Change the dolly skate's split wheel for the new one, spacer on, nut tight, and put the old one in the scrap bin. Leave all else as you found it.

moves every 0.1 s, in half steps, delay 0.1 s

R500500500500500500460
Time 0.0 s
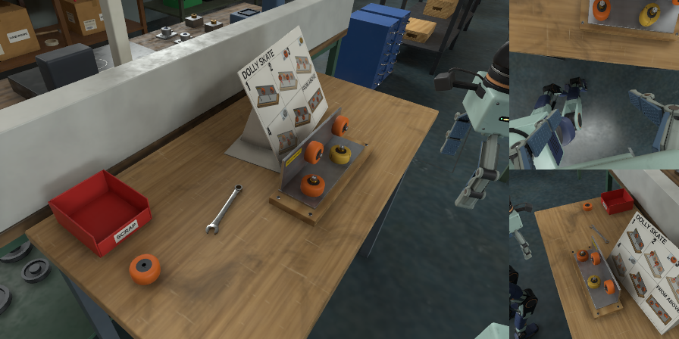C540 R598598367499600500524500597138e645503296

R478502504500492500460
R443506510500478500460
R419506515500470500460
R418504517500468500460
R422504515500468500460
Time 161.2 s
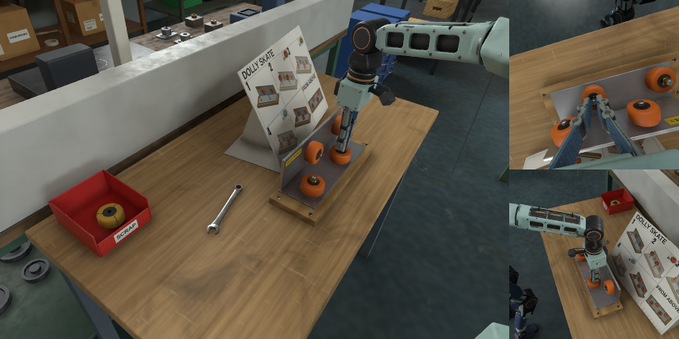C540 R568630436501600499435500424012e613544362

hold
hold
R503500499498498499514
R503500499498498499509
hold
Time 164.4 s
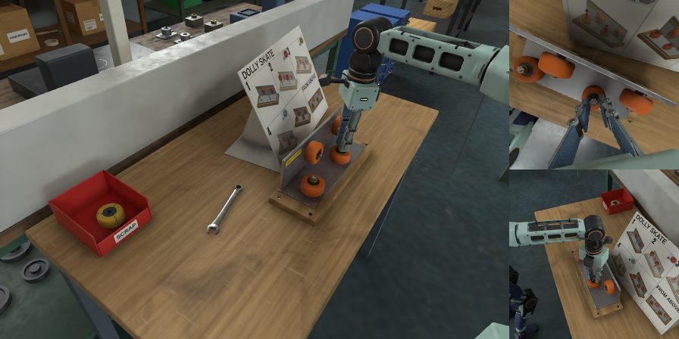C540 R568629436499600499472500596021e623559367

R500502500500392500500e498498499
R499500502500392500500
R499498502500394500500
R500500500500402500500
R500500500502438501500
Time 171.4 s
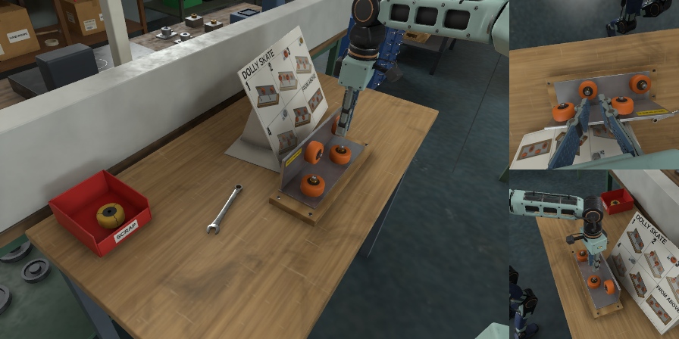C540 R563613431501600500460500408022e611537358

R452486467500466500500
R453484466500466500500
R453486466500466500500
R451488465500466500500
R444492465499466502500
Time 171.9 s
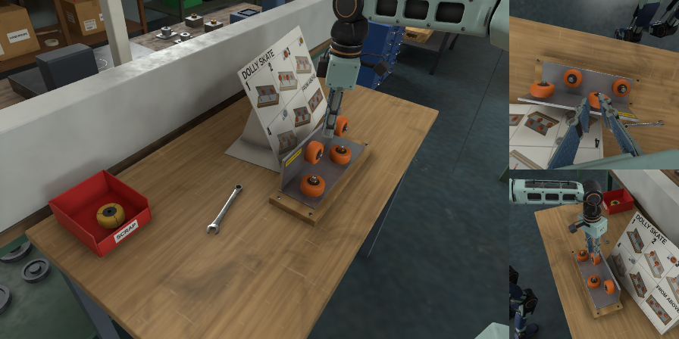C540 R550609422502600501491501400022e608534356

R438498463497464501500
R435500461498464499500
R433500460500464500500
R435500461500464500500
R437500462500464500500
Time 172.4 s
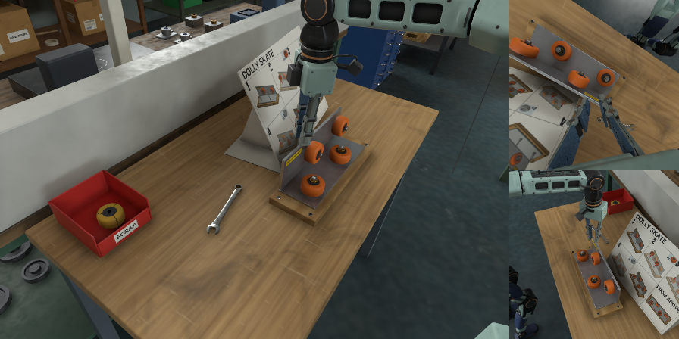C540 R533609411502600501525500403022e600534356

R437500462499464502500
R438502463499464502500
R437512472500462500500
R437526479500462500500
R438534485500462500500
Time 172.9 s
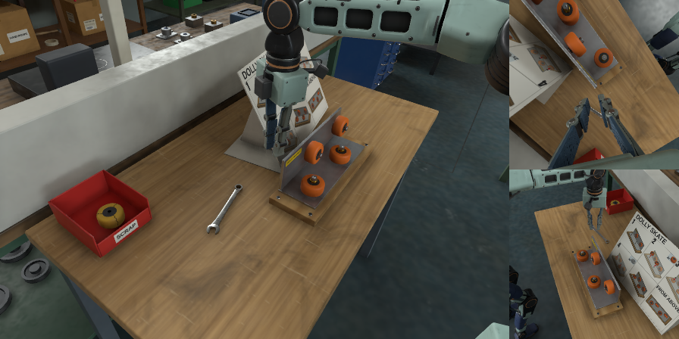C540 R516612403501600501557500418022e590538357

R442534485500462500500
R441534484502462501500
R441536484501462503500
R452548489499466502500
R465562495500470500500
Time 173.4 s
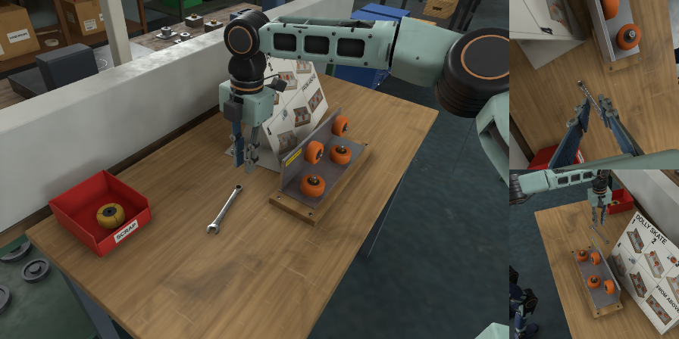C540 R500622399501600501582500443022e577548358

R473570501502470501500
R474570502502472501500
R482570502502478501500
R490566500502484501500
R497552501
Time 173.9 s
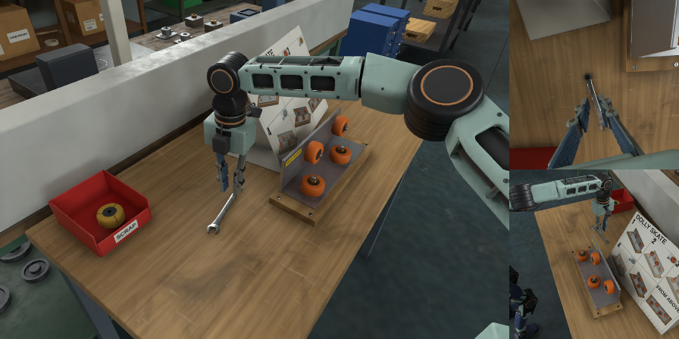C540 R495641399501600502593500463022e572558360

R498536499499498502500
R500518500
hold
R500500500
hold
hold
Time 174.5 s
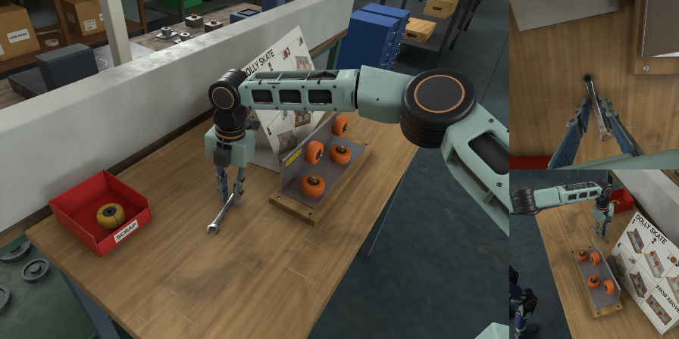C540 R495646399500600501593500464022e572561361

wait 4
R500504500
R502508501
R501510498
hold
R500502500
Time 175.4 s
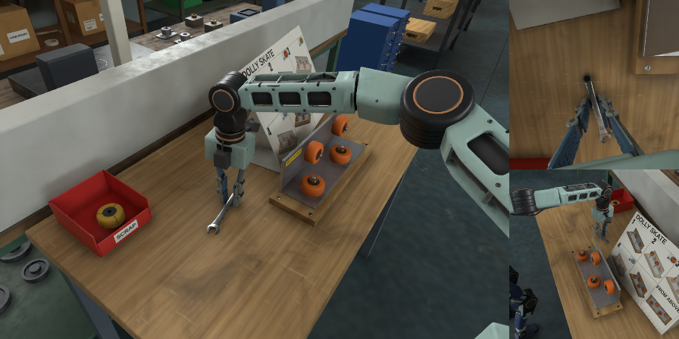C540 R495648399500600501593500464022e572562361

hold
hold
hold
R500500500500500500478
hold
hold
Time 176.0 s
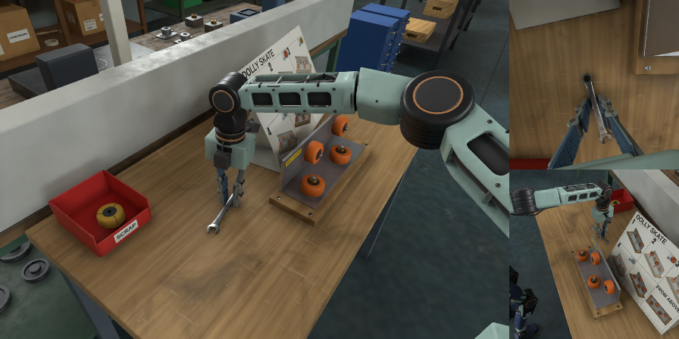C540 R495648399500600501593500464013e572562361

hold
hold
hold
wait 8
R500466500
R501430498
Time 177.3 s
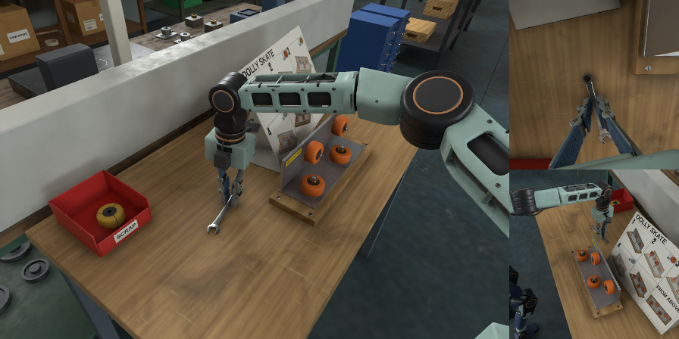C540 R495645399500600501593500464012e573560361

R511412495500502500500
R521412495500504500500
R524414492
R528414490498504499500
R546428493498508499500
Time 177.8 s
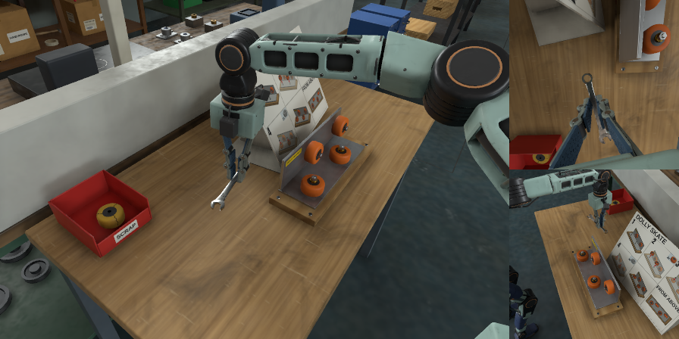C540 R500622397500600502592501461012e579547358

R567440494498512499500
R579442493498514499500
R580446496498514499500
R582470515498516499500
R587494535498518499500
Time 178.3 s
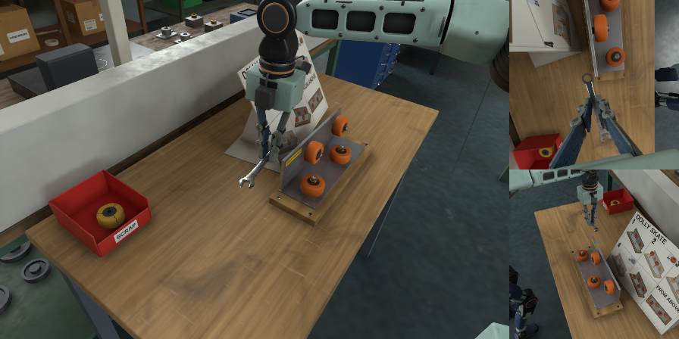C540 R520608397500600502586501450012e598534356

R588502548498518499500
R587500547500516500500
R588498548500518500500
R587498547500518500500
R585500546498516499500
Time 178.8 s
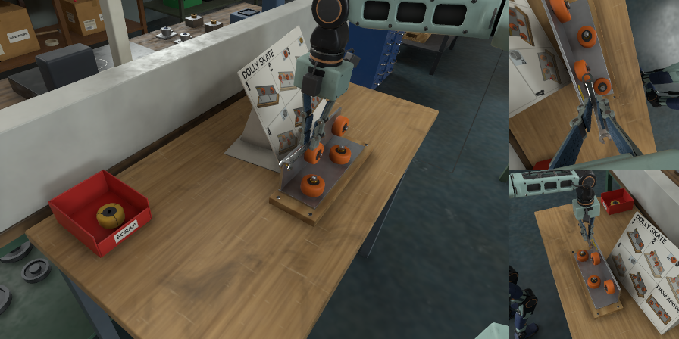C540 R544608410500600501577501436012e613533355

R583500544499516497500
R577506547501516498500
R572510551501516498500
R568512553500516500500
R565514554500516500500
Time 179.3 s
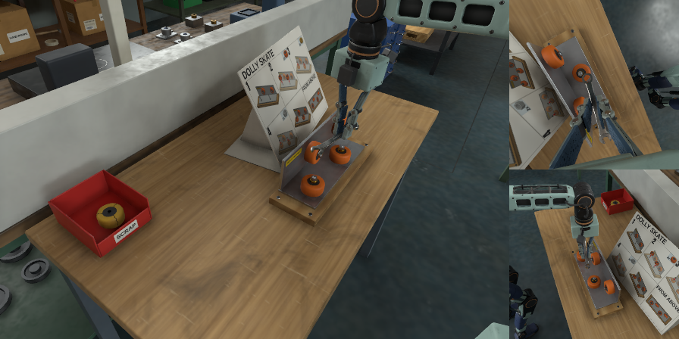C540 R565610424501600500566500425012e620536357

R568512556501516498500
R569508554501516498500
R571508555503518499500
R568512556502516501500
R556522553500514500500
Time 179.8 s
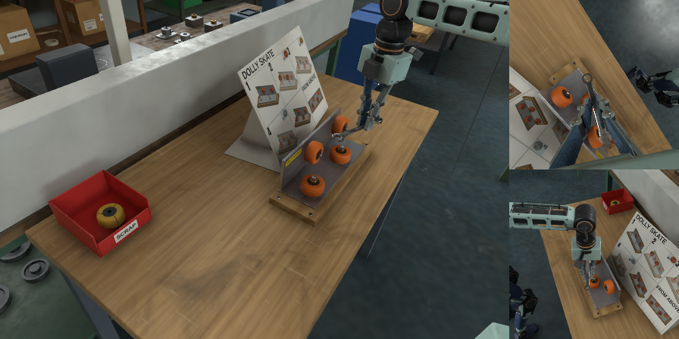C540 R583613439500600501554500416012e623543361

R544534549501512498500
R539538546501512498500
R537538542501512498500
R525542527
R508546510
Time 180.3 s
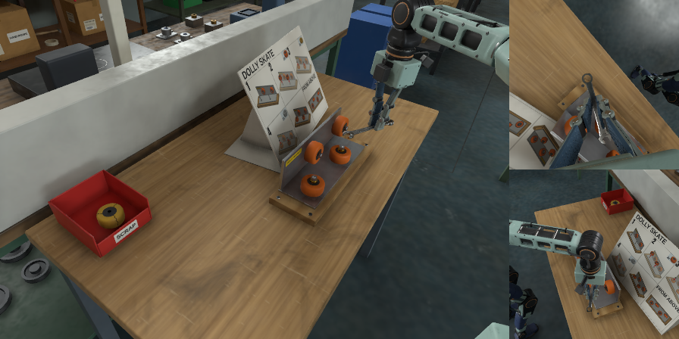C540 R594623450501600500545499411012e618556367

R500534500
R499520497
R498508499
R498502499
hold
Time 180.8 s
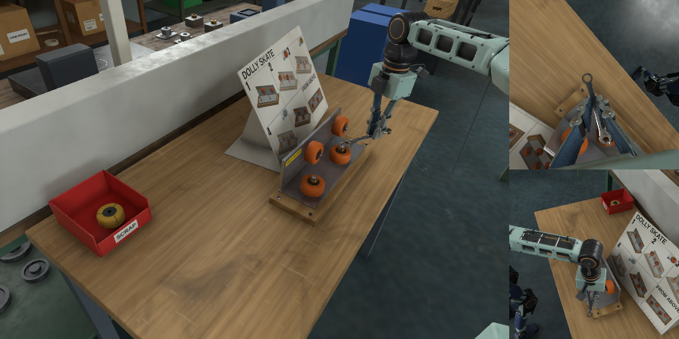C540 R593628450502600501545500411012e620557367

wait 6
R500502500
R499506502
R496504499
R493500496
R493498493
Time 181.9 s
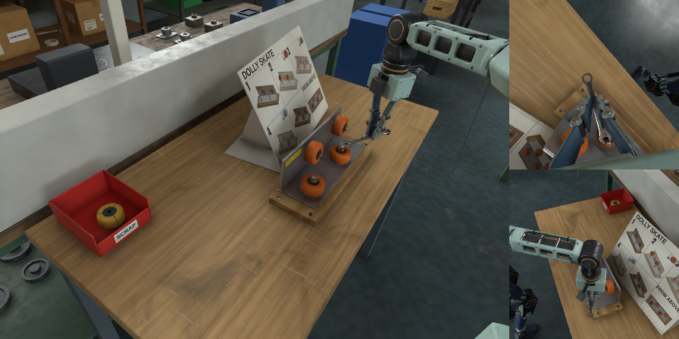C540 R593629450502600501545500411012e620557367

R492500494
R493500496
R493500493
R493500493
R495500494
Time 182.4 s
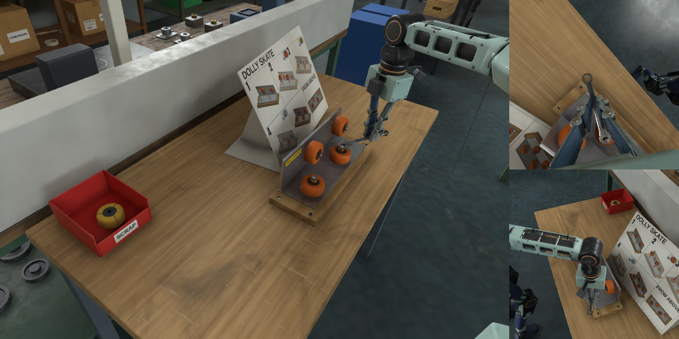C540 R591629448502600501545500411012e621555366

R495500497
hold
hold
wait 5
R501500496501506503500
R504500491501512503500
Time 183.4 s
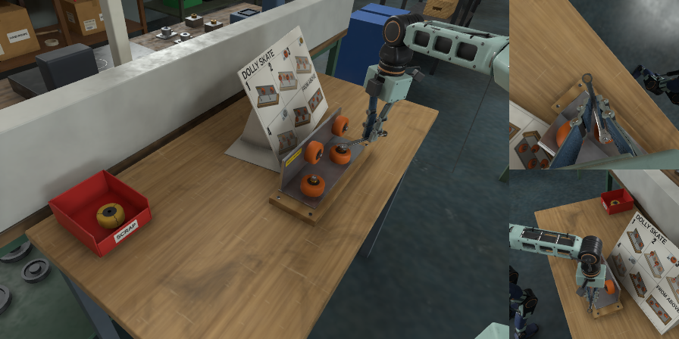C540 R590629448502600501545500411012e622555366

R505500489500514500500
R505500489498512499500
R503500488497512501500
R505500486499514502500
R502500487500514500500
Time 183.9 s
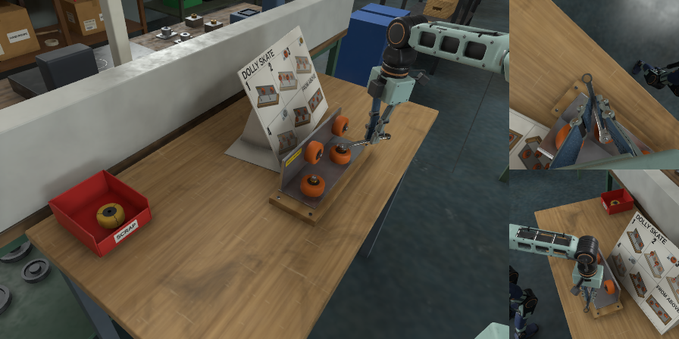C540 R592629445501600501534501406012e626551364

R502500487498514499500
R502500487497514501500
R502500487499514502500
R501500491
hold
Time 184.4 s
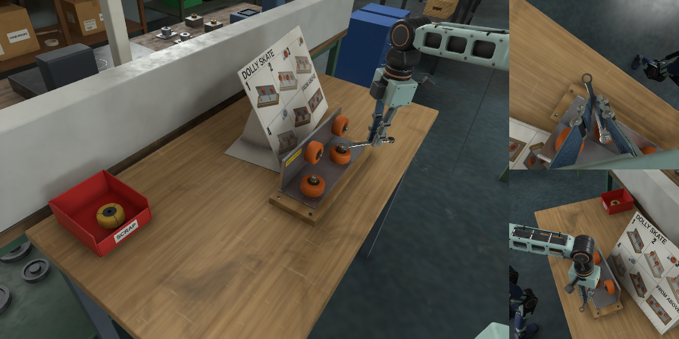C540 R592629442501600502523501403012e628549362

R501500496
hold
hold
R501500491498508499500
R502500487498512499500
R503500485498514499500
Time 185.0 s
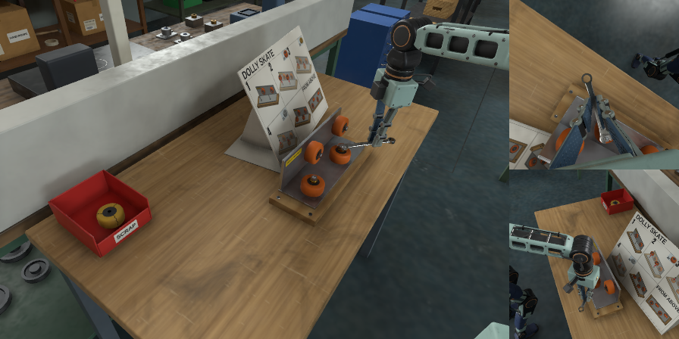C540 R593629442501600501520501402012e629548362

R501500484497514501500
R501500484497514501500
R500500486497514501500
R501500488
R500500490497506501500
